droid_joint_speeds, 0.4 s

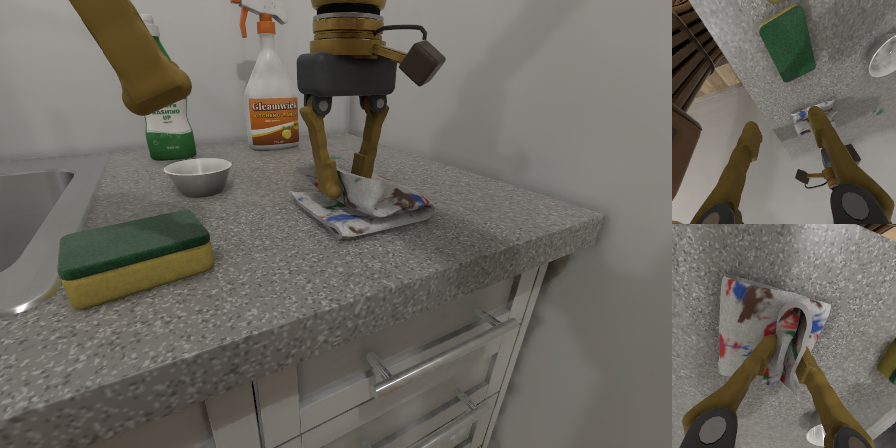R joints 142 -12 -6 105 22 -39 -16, 465 -212 949, 0 0 -100, -3 100 0, 20. L joints 119 20 78 107 -66 -58 -10, 397 -45 1057, 5 -38 -92, 100 -3 7, 60. Torso joints 380. Camera 170 -43 1057, 80 -43 -42, -47 -88 1

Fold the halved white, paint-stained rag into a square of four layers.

[0.01, -0.05, 0.03, -0.01, 0.02, -0.02, 0.05, 0.73, 0.00, 0.00, 0.00, 0.00, 0.00, 0.00, 0.00, 0.40, 0.000]
